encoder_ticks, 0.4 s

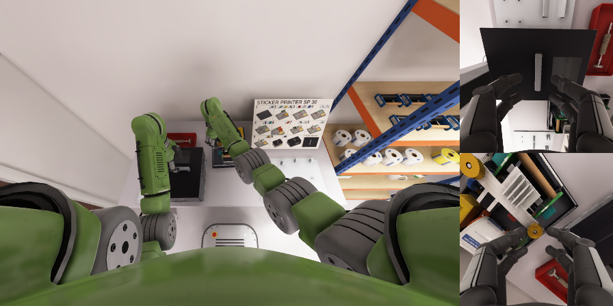R joints -29 39 13 42 141 116 28, 580 77 114, 0 0 -100, -79 61 0, 32, tips 18 -24 146, 18 24 147, -18 23 147, -18 -24 147. L joints 9 -39 83 71 115 153 -74, 409 253 202, 0 0 -100, 100 0 0, 46, tips 18 31 147, 18 -31 147, -18 -31 146, -18 31 147. Torso joints 848. Base. Head 0 60. Camera 101 2 827, 50 0 -87, 0 -100 0
1719,2496,2192,2531,3654,3367,2364,32,18,-24,146,18,24,147,-18,23,147,-18,-24,147,2156,1606,2996,2851,3362,3791,1208,46,18,31,147,18,-31,147,-18,-31,146,-18,31,147,848,0,0,2048,2049,2731

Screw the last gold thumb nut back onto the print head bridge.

1716,2474,2219,2529,3654,3372,2156,32,18,-25,146,18,25,146,-18,24,147,-18,-23,146,2156,1606,2996,2851,3362,3791,1208,46,18,30,147,18,-31,146,-18,-32,146,-18,32,147,848,0,0,2048,2049,2731
